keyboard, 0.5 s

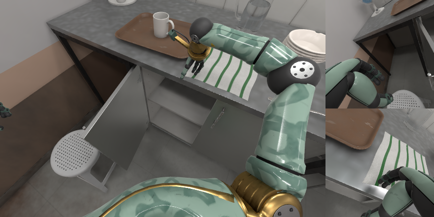R 101 371 398, -30 95 -9, 70 28 66, 66, tips 12 0 104, 18 78 105, 3 78 106. L -436 331 173, 17 99 1, 22 -2 -98, 29, tips 13 -19 104, 18 -60 105, 4 -60 105. Camera 1340, 0 84 54, 100 0 0

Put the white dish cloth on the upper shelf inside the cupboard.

R> d95 r25 w52 i6 q13 l8
